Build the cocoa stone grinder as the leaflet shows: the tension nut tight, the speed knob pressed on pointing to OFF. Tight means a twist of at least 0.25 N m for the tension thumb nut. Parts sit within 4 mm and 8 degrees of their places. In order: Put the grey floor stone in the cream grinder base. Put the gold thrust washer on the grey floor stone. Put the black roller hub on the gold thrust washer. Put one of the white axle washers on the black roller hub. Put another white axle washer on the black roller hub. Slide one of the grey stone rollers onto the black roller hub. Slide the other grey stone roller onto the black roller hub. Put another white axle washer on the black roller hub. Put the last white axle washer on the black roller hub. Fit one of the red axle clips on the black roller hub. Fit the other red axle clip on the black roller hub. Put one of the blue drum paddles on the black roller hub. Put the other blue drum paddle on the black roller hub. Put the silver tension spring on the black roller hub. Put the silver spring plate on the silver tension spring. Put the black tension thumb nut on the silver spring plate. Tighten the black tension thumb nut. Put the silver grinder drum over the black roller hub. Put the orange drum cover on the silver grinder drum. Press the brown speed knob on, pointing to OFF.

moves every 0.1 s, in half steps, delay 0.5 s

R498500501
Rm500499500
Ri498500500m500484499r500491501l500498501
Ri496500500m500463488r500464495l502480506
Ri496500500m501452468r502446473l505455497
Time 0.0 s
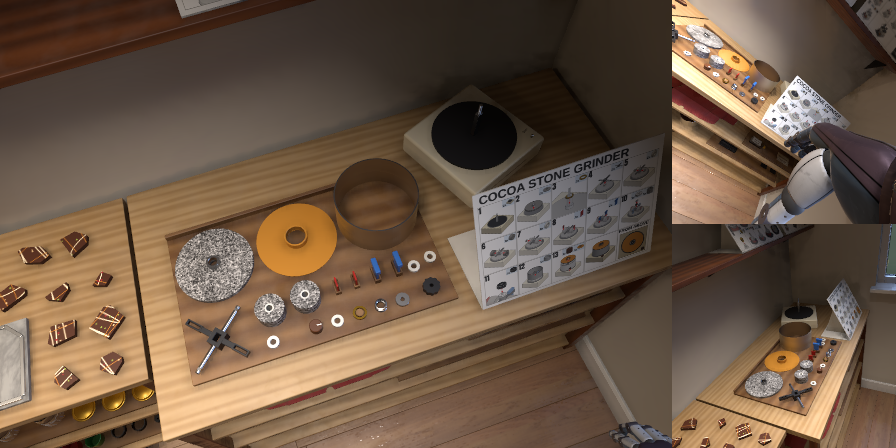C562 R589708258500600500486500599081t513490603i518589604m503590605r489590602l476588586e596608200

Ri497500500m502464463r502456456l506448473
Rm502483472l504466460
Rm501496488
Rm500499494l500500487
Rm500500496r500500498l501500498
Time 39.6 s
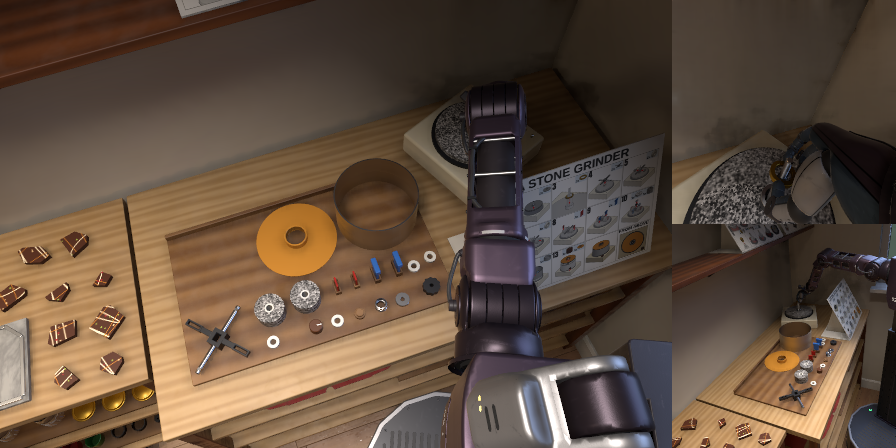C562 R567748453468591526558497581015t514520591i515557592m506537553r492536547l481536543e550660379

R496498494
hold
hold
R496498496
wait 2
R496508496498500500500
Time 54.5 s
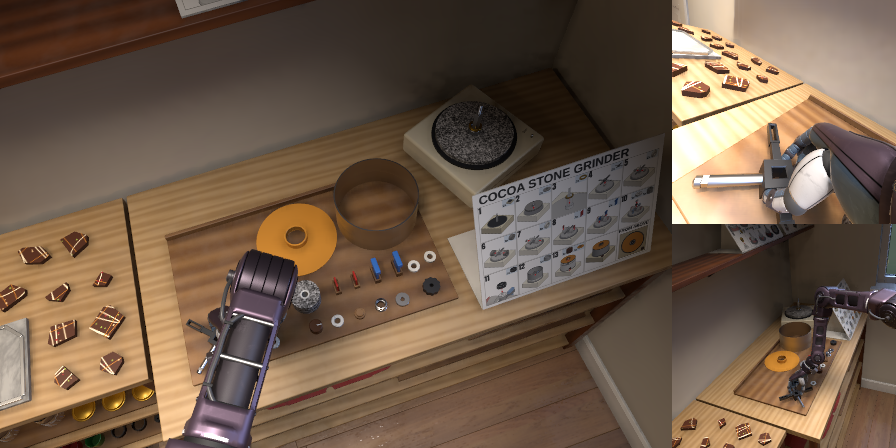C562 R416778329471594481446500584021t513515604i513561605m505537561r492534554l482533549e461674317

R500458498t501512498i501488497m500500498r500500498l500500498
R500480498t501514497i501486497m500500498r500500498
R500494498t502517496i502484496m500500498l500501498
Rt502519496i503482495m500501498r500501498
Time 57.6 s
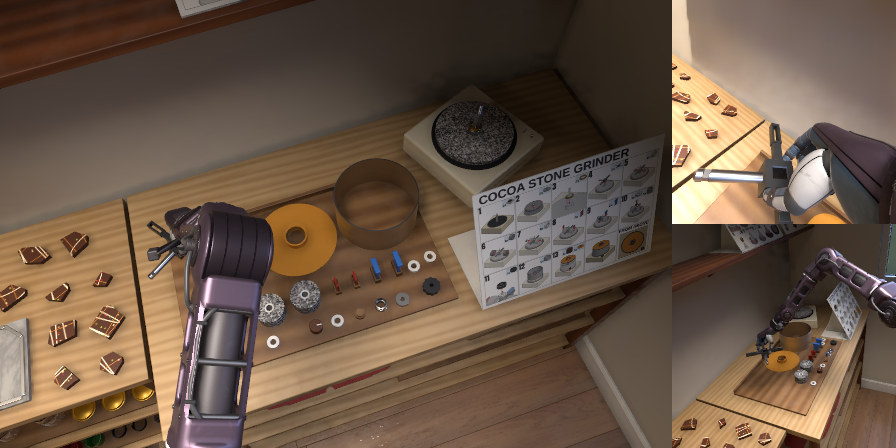C562 R405727362473595487455499590020t513517604i512560605m505538553r491537547l482535543e459637313

B497497499
B493491497
B487485494
B482480491
B477474489
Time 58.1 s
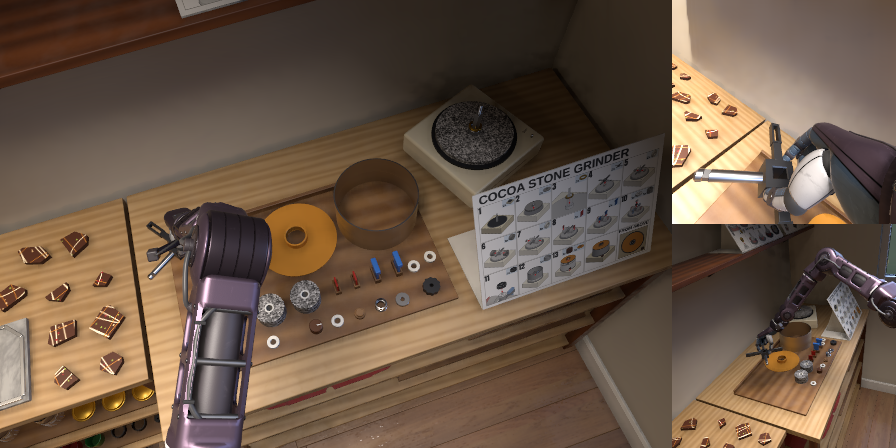C562 R405727362473595487456499590020t513517604i512560605m505538553r491537547l482535543e458637313

B473468488
B469464486
B465460484
B461456483
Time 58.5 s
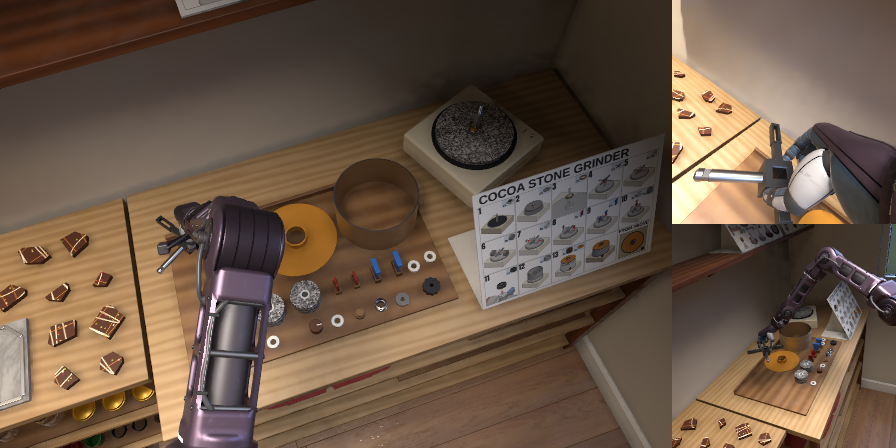C562 R411728366473596488457499590020t513517604i512560605m505538553r491537547l482535543e463637316

B458453481
B457451480
B455448479
B454447479
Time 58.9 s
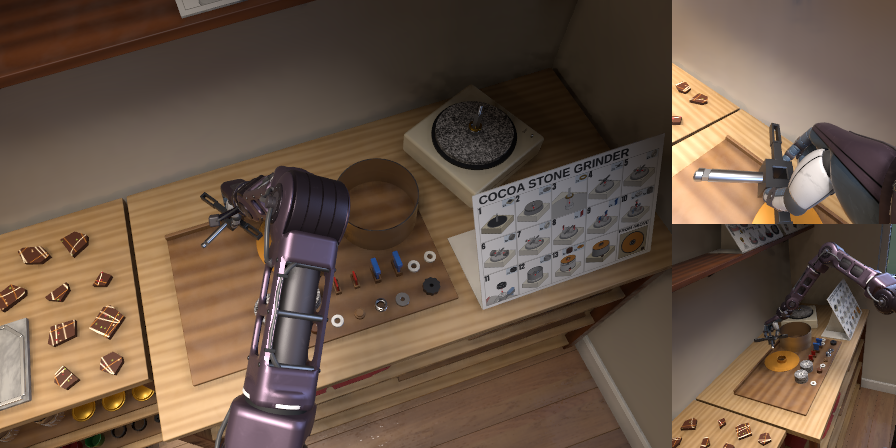C562 R434728379472595489460499592020t513517604i512560605m505538553r491537547l482535543e482637326

Rt501522494 B454448480
B455449480
B455449480
B456450480
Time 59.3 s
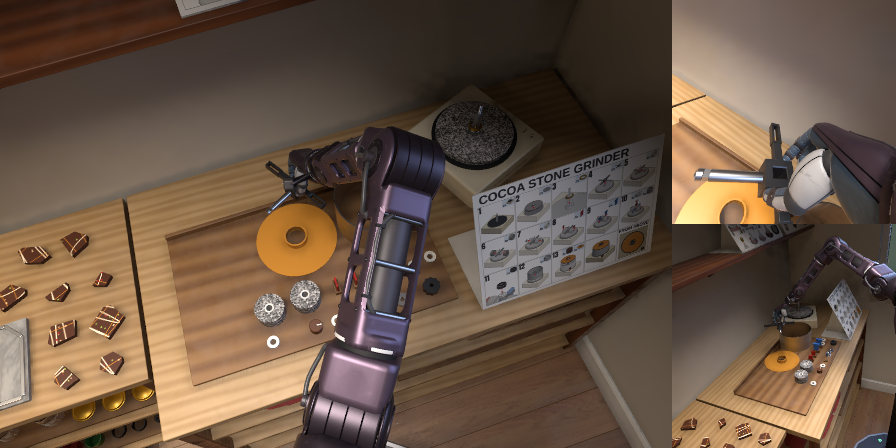C562 R463728395472595490465499594020t513517604i512560605m505538553r491537547l482535543e511637340

B458453481
B461456482
B465460484
B469465486
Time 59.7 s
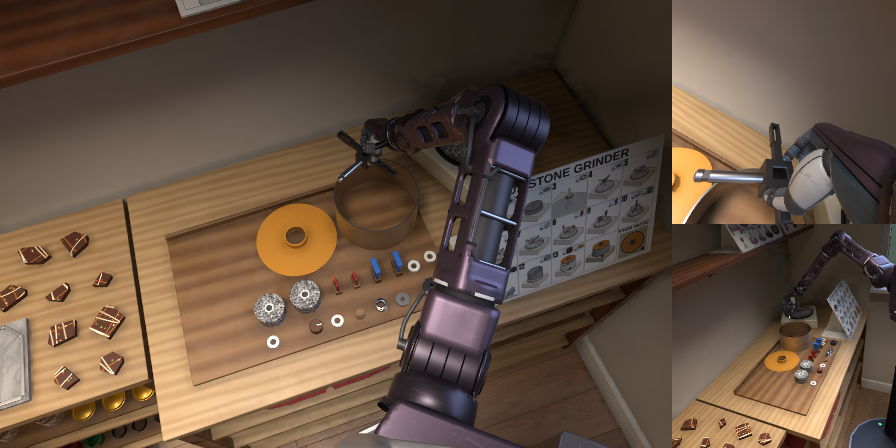C562 R505727414471595492472499596020t513517604i512560605m505538553r491537547l482535543e544637355

B473469488
B478474490
B483480492
B488486494
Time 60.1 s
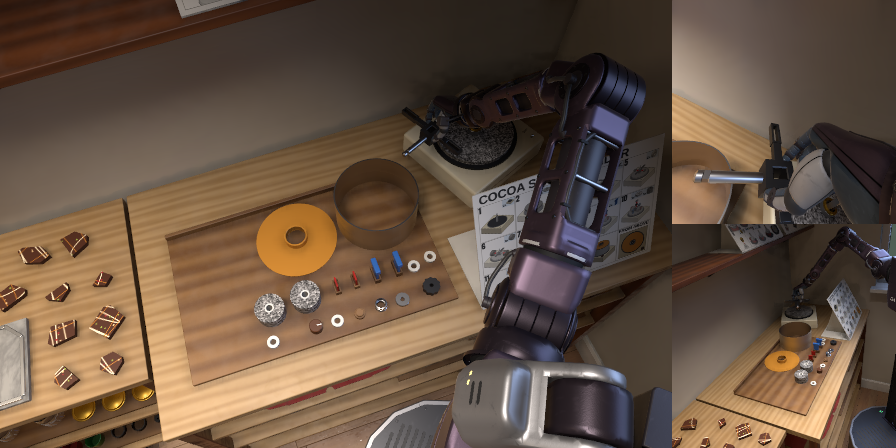C562 R535728426470595494477499597020t512517604i512560605m505538553r491537547l482535543e576637366

B492491496
hold
hold
hold
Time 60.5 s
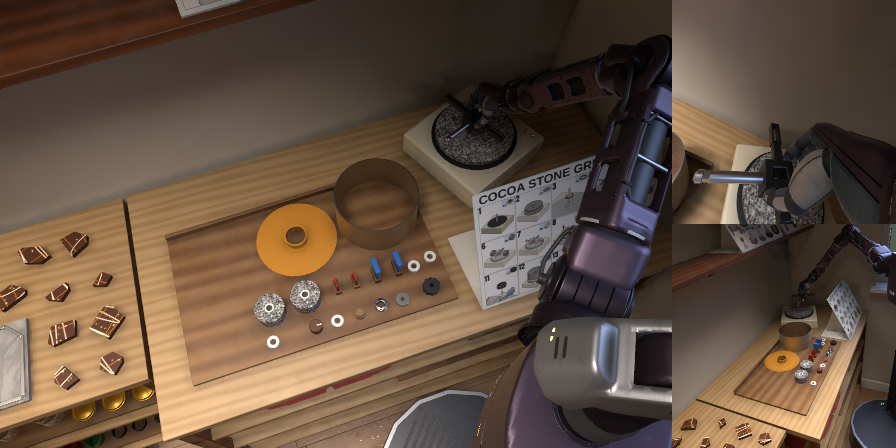C562 R559727434470595495480499598020t512517604i512560605m505538553r491537547l482535543e597637372

hold
hold
hold
hold
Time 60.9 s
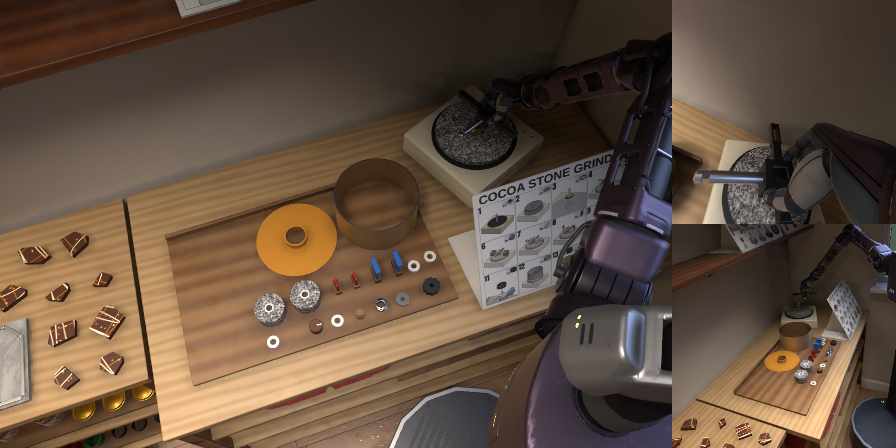C562 R566727436470595495482499598020t512517604i512560605m505538553r491537547l482535543e604637374

hold
R500498532
R502496569
R505496589
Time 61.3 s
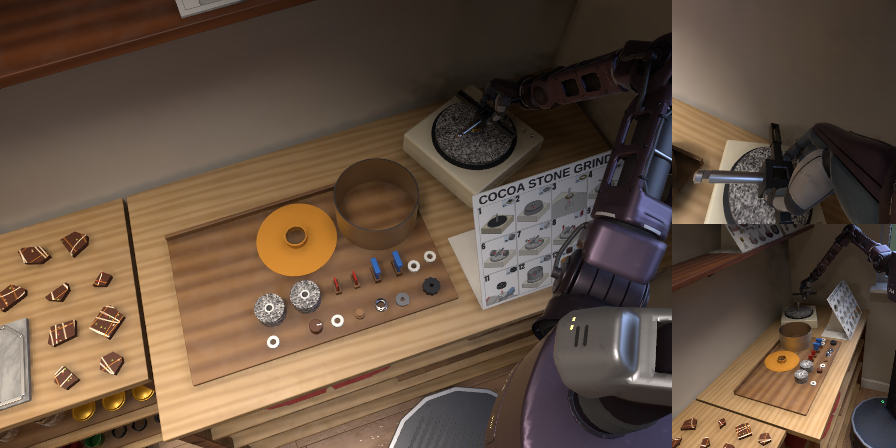C562 R566728436470595495482499598020t512517604i512560605m505538553r491537547l482535543e604637374

R505498583502500499500
R500498549
R499496515502500499500
hold
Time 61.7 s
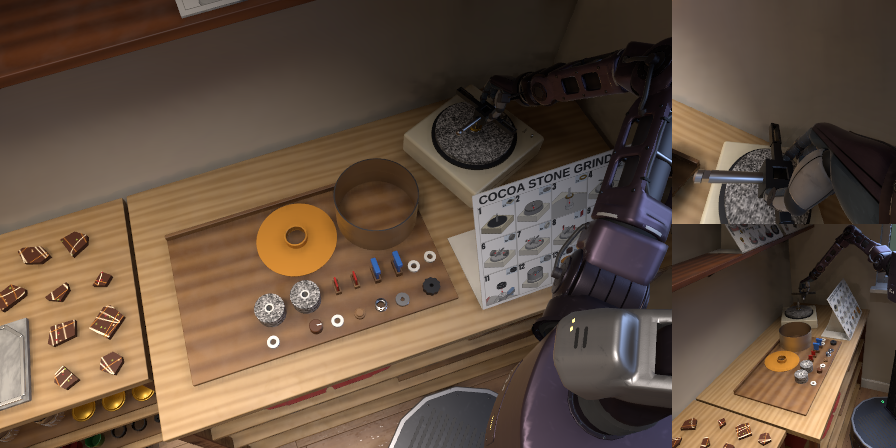C562 R566727440471595495482499598020t512517604i512560605m505538553r491537547l482535543e605639374

hold
R499498498
R501510496
R504526486503498501500
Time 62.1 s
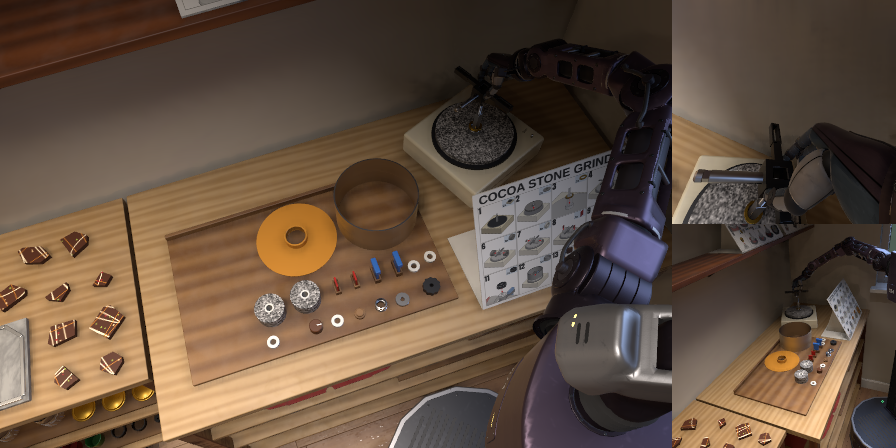C562 R566727454470595495481499598020t512517604i512560605m505538553r491537547l482535543e607656377

R505528484503496501500
R502516489
hold
hold
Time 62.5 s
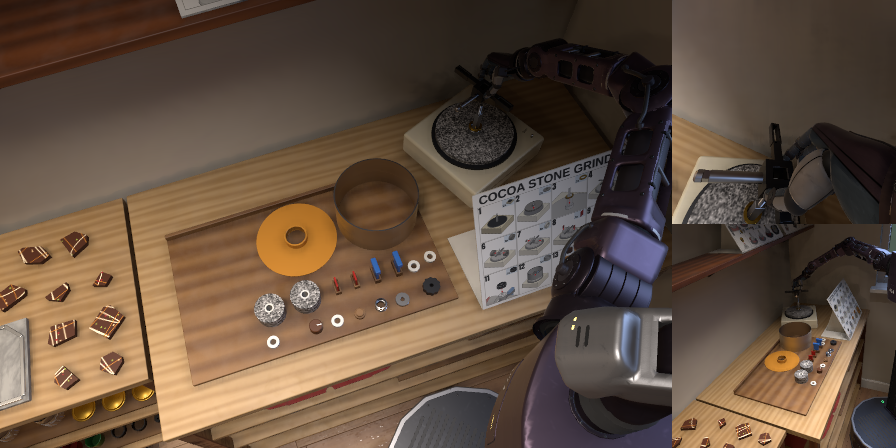C562 R567727454470595495481499598020t512517604i512560605m505538553r491537547l482535543e607656377

hold
R497498497
R495500498497500499500
R495508498
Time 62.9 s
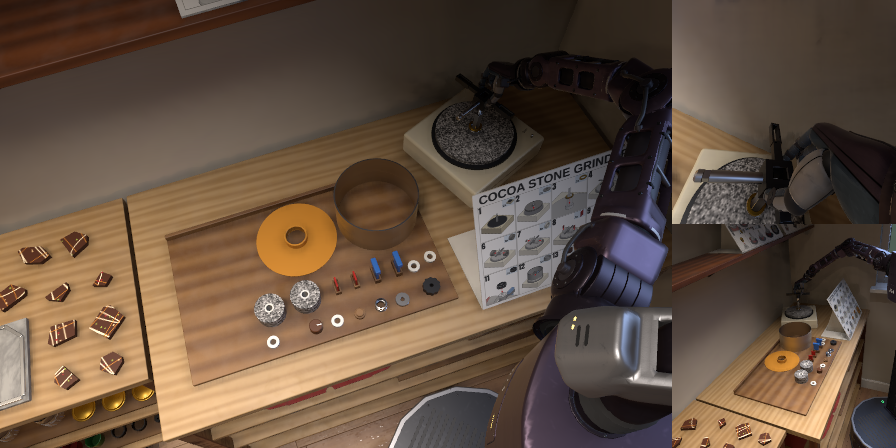C562 R568732452470595496479498598020t512517604i512560605m505538553r491537547l482535543e608657377

R497516497500500500500
R499524496
R499526498
R497530499
R497532497
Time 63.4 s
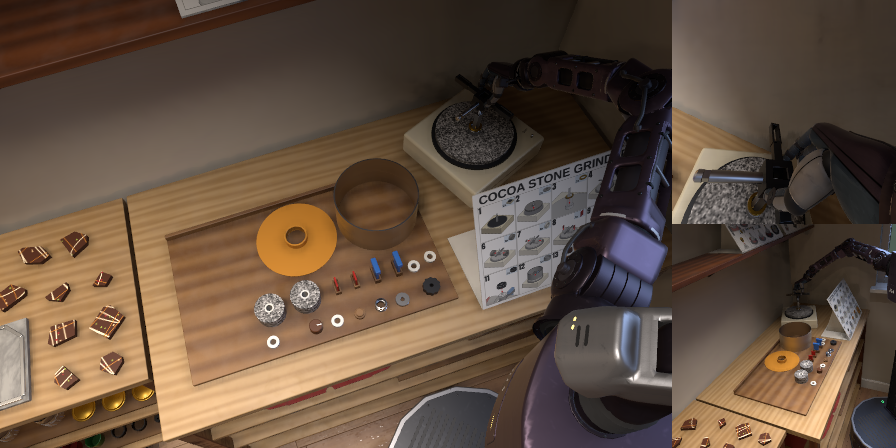C562 R567733452470595495480499598020t512517604i512560605m505538553r491537547l482535543e608658377

R497532497
R499532496
R497530497
R498528494
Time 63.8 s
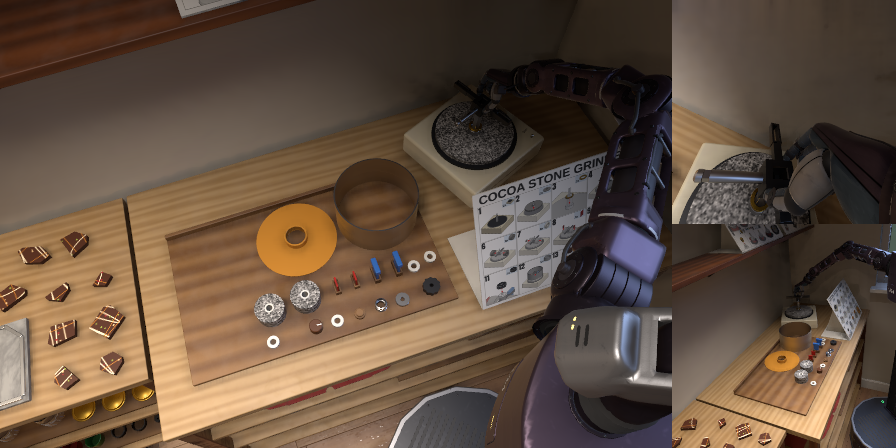C562 R567738452470595495480499598020t512517604i512560605m505538553r491537547l482535543e607661378

R498528494
R499528496
R497522497
R497512497
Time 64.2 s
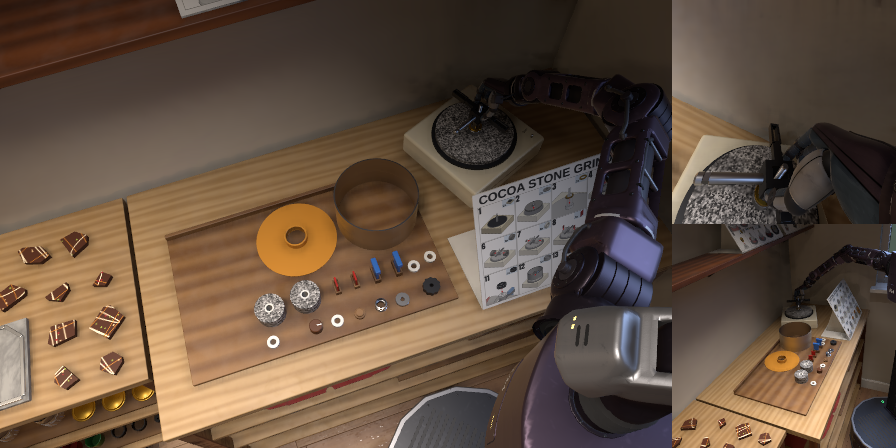C562 R567744452470595495480499598020t512517604i512560605m505538553r491537547l482535543e606666379

R497504497
hold
hold
R497500497t501511498i502488497
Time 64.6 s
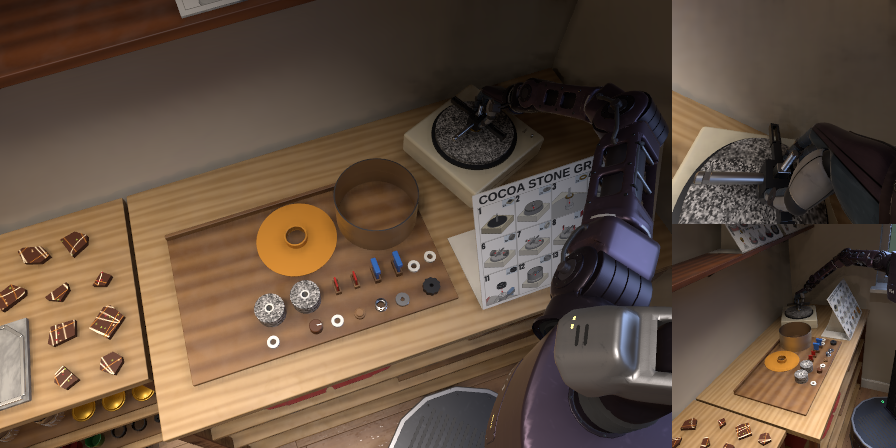C562 R567751452470595495480498598019t512517604i512560605m505538553r491537547l482535543e604671379

Rt500501500i500500501
Rt500498500i500502500
Rt500496500i500504500
Rt500490500i500510499m500499502r500500501l500500501
Rt501487500i501513499m500500505r500498505l501498502
Rt501492500m500500505r500499503l500498504
Ri501504500m500500505r500498505l500499503
